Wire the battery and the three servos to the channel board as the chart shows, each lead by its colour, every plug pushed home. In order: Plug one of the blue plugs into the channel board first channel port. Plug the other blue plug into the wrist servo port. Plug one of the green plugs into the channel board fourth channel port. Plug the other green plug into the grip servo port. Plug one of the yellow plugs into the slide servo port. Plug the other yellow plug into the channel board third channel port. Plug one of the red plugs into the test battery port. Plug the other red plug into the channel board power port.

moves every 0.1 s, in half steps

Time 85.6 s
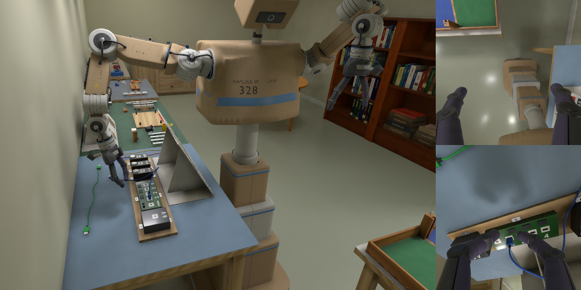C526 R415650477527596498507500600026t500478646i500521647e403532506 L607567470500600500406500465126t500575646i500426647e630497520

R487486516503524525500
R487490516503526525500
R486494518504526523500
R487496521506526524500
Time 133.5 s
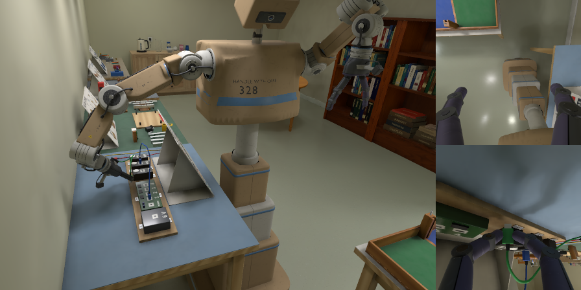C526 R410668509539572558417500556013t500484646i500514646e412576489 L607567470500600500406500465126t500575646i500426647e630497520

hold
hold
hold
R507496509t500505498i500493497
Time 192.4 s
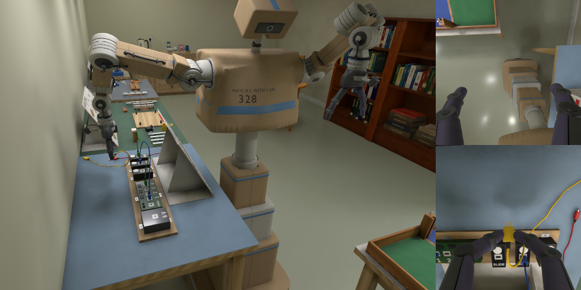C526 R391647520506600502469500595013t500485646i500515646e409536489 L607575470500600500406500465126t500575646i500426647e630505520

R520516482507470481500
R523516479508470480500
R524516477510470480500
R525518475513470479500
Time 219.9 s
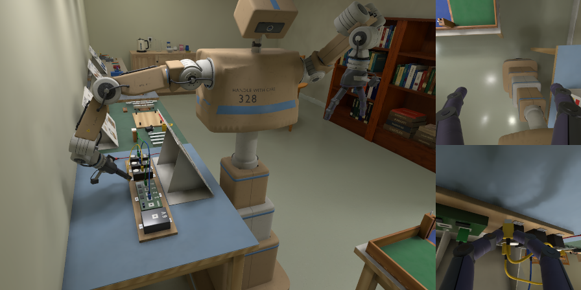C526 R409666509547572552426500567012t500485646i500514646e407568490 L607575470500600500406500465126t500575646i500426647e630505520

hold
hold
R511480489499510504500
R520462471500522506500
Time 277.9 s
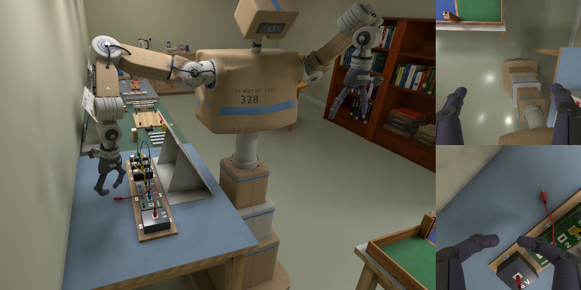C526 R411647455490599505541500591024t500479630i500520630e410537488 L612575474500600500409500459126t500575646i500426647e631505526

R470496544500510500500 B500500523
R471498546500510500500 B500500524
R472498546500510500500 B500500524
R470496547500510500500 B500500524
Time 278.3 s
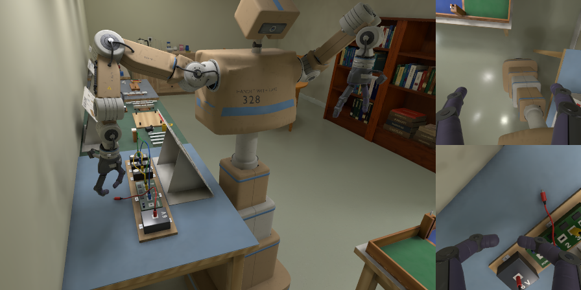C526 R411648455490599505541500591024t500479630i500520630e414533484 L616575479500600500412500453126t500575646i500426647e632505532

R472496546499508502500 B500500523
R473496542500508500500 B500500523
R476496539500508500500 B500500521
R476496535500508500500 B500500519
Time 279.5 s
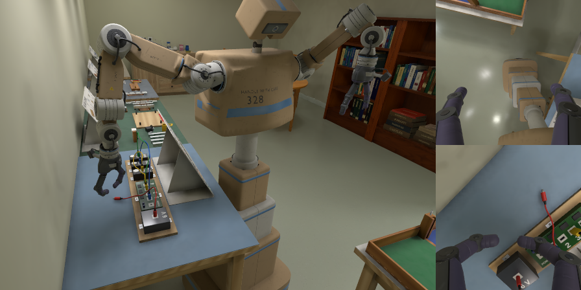C526 R411647455490599505541500591024t500479630i500520630e421527477 L623575489500600500418500443126t500575646i500426647e633505543

R489510532500490503500
R478524561503478507500
R474538577503474510500
R478546578503474510500
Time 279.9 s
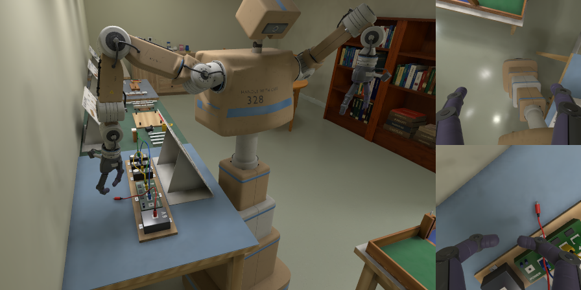C526 R407652464486599505530500595024t500479630i500520630e420529478 L623575489500600500418500443126t500575646i500426647e633505543

R482554573501476508500
R484558570501480508500
R492562563500484507500
R498562558500486507500
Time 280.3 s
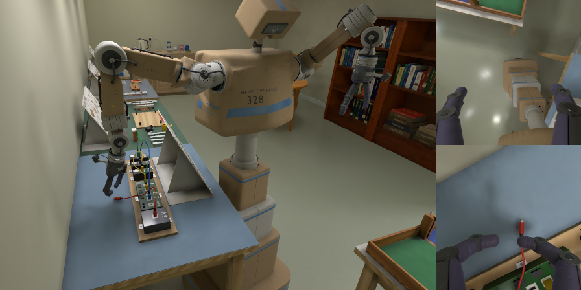C526 R404665478480598504516500599024t500479630i500520630e418539474 L623575489500600500418500443126t500575646i500426647e633505543

R503554544500488507500e505572459
R503542530
R503522517
hold
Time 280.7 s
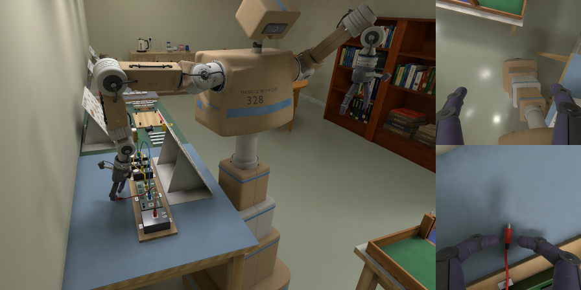C526 R405674484477597502510500599024t500479630i500520630e419551467 L623575489500600500418500443126t500575646i500426647e633505543

R501498506
hold
hold
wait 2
R500498500
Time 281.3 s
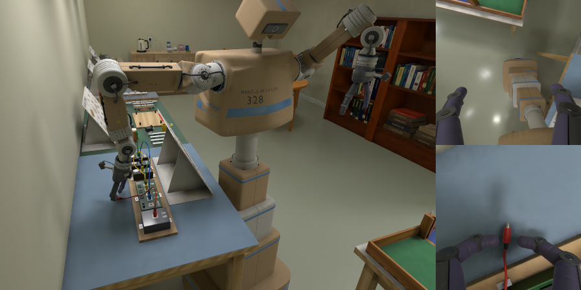C526 R405674484476597502511500599024t500479630i500520630e419551467 L623575489500600500418500443126t500575646i500426647e633505543

hold
hold
hold
R499506502500504500500
R499516502500510500500e507520483
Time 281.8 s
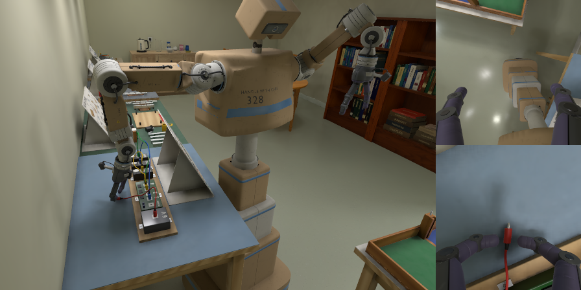C526 R405675484476597503512500599024t500479630i500520630e419552467 L623575489500600500418500443126t500575646i500426647e633505543

R500520503
R502516504
R502514504
R499508504
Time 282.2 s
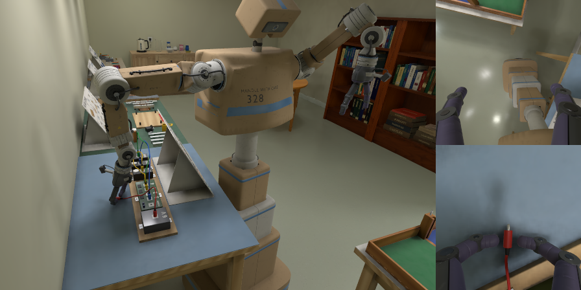C526 R405679484477597504515500599024t500479630i500520630e420557464 L623575489500600500418500443126t500575646i500426647e634505543

hold
hold
hold
Rt500505501i500496501
R499496502
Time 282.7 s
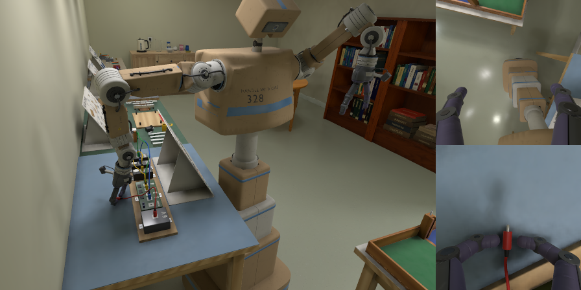C526 R404679484477597504515500599020t500482630i500518630e421557464 L623575489500600500418500443126t500575646i500426647e634505543

Rt500505500i500496500
Rt500503500i500495500
Rt500503500i500495500
Ri500495500
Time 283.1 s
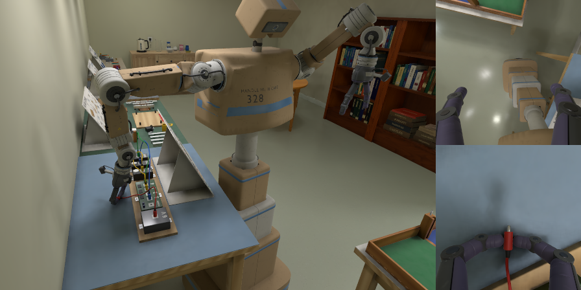C526 R404679484477597504515500599011t500486630i500513631e420557464 L623575489500600500418500443126t500575646i500426647e634505543

Rt500503500i500495500
Rt500500499i500498499
Rt500502498i500495497
Rt500504497i500492495
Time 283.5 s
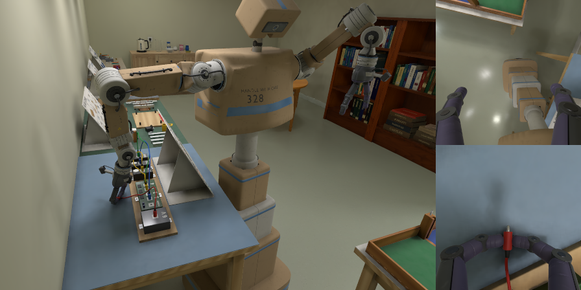C526 R404679484477597504515500599009t500486630i500511630e420557464 L623575489500600500418500443126t500575646i500426647e634505543

Rt500505497i500492495
R498494499499498502500t500506497i500491496
R494482481500490507500i500492496
R488470459501478513500e499470502 Le498500499
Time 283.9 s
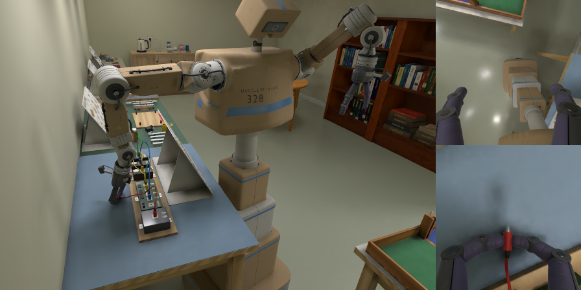C526 R403677481474596502510501599007t500487629i500511630e420556465 L623575489500600500418500443126t500575646i500426647e634505543

R483474446501470513500
R480484439500464510500
R482494436498464506500
R484496437498464506500
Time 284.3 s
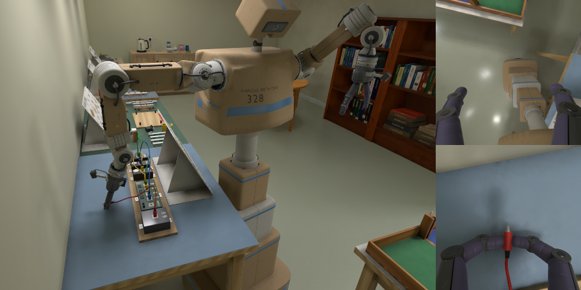C526 R400675469468595495486500599007t500487629i500511630e420552465 L623575489500600500418500443126t500575646i500426647e634505543

R490496436498464506500
R491494430498462506500
R493496431496464505500
R494496434496464505500
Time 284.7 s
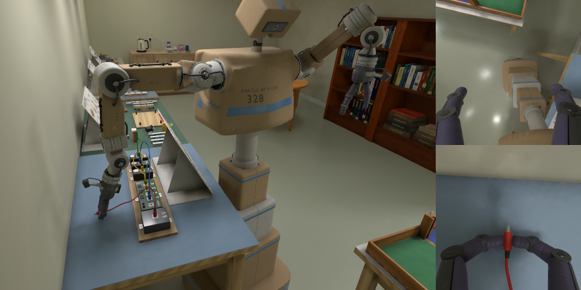C526 R398675454467593486461500592007t500487629i500511630e421552464 L623575489500600500418500443126t500575646i500426647e634505543

R496496433496464505500
R499494430496464505500
R506494433496464505500
R512494435496464505500
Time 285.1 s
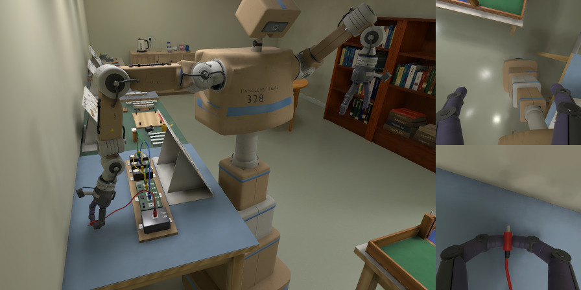C526 R398674439469592476439500579007t500487629i500511630e421553463 L623575489500600500418500443126t500575646i500426647e634505543

R517496436496464502500
R520498438497464500500
R525500442499464502500
R531502443499462502500
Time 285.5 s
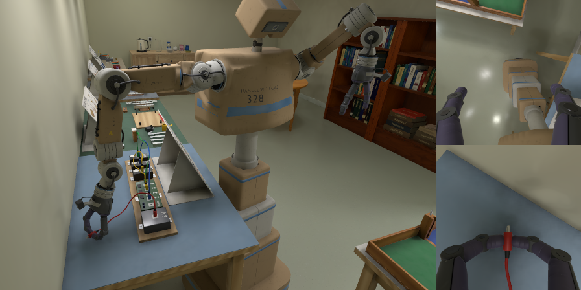C526 R403675426475591468421500561007t500487629i500511630e422554462 L623575489500600500418500443126t500575646i500426647e634505543

R534502446497464500500
R536504447497464500500
R540504445497464500500
R540506448497464500500
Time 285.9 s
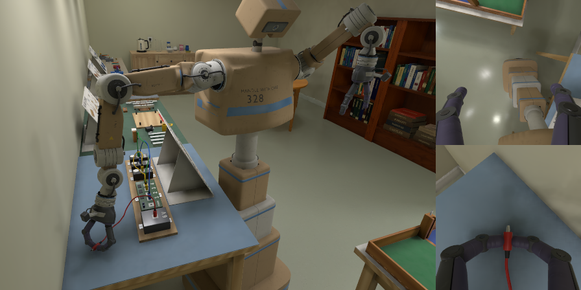C526 R410676414484591461408500539007t500487629i500511630e423558460 L623575489500600500418500443126t500575646i500426647e634505543

R535504459498470499500
R529502474500478500500
R517498487
hold
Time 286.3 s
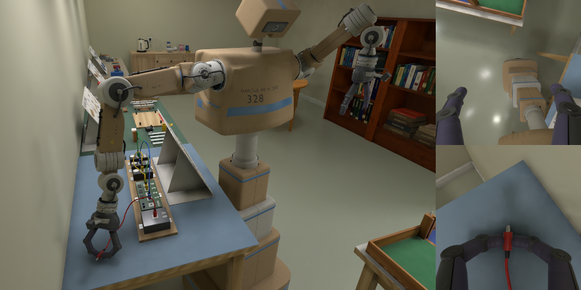C526 R415677409489591460403500526007t500487629i500511630e424561459 L623575489500600500418500443126t500575646i500426647e634505543

R502496501498500499500
hold
hold
R500502503
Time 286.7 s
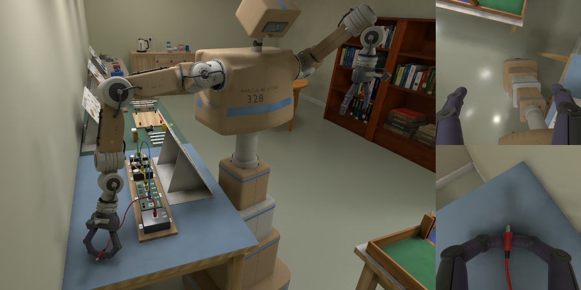C526 R415677409489591459403500526007t500487629i500511630e424561459 L623575489500600500418500443126t500575646i500426647e634505543

R500506503
R499506504
R499504504
hold
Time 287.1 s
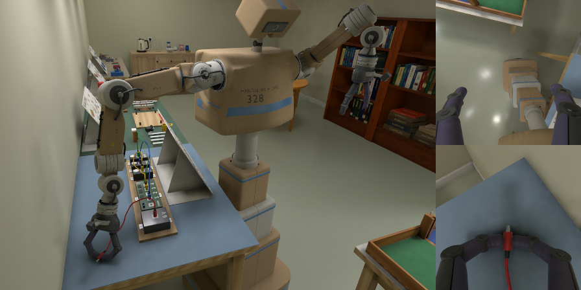C526 R415679409489591459403500526007t500487629i500511630e424562459 L623575489500600500418500443126t500575646i500426647e634505543

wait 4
R500494503
hold
hold
hold
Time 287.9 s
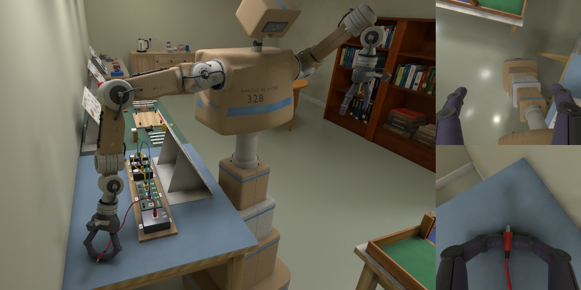C526 R415679409489591459403500526007t500487629i500511630e424562459 L623575489500600500418500443126t500575646i500426647e634505543

R500496503496500502500t500503499i500496498
R499496504490500503500t500499500i500499500
R501496506482500504500t500498500i500502500
R501494506473498507500t500496500i500504500
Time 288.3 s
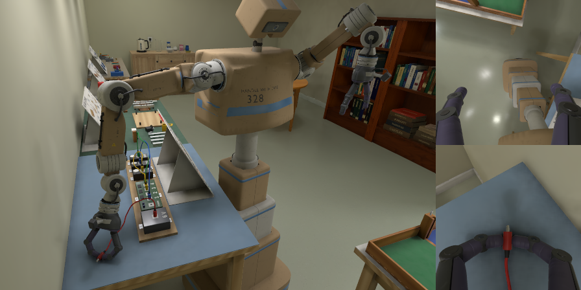C526 R415679409487586451403500526011t500485630i500512631e424563459 L623575489500600500418500443126t500575646i500426647e634505543

R501494506467500508500
R500494503465500507500
R500494503464500509500i500503500
R501496506466500510500
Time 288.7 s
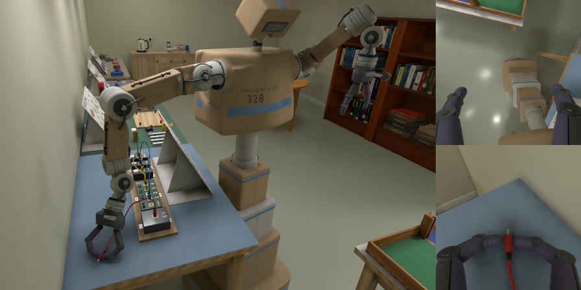C526 R415678409482572433403500526017t500483630i500516630e425569460 L623575489500600500418500443126t500575646i500426647e634505543

R501496506470500508500
R500496503476500505500
R499496502
R500498503494500501500
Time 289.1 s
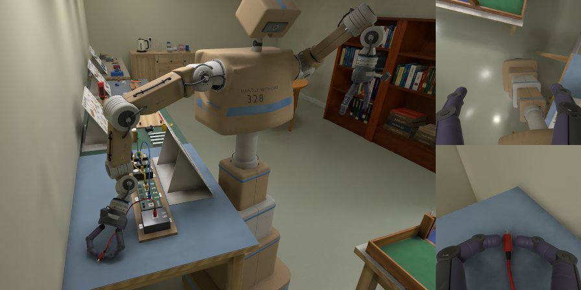C526 R415677409480562425403500526018t500482630i500517630e426577461 L623575489500600500418500443126t500575646i500426647e634505543

hold
hold
hold
hold
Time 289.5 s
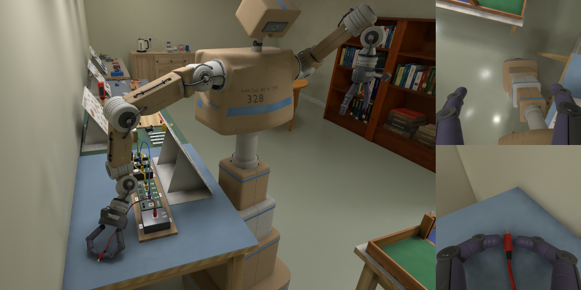C526 R415677409480562424403501526018t500482630i500517630e427578461 L623575489500600500418500443126t500575646i500426647e634505543

R501498506489496505500e512528501
R501500508479492505500
R504502508476492505500
R503500507480494503500
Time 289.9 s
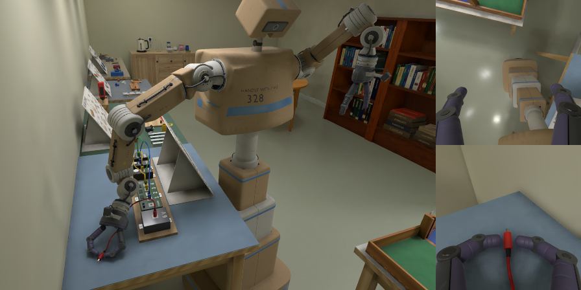C526 R415678410482552417402500522018t500482630i500517630e429585462 L623575489500600500418500443126t500575646i500426647e634505543

R504502505488496503500
R502502504
hold
hold
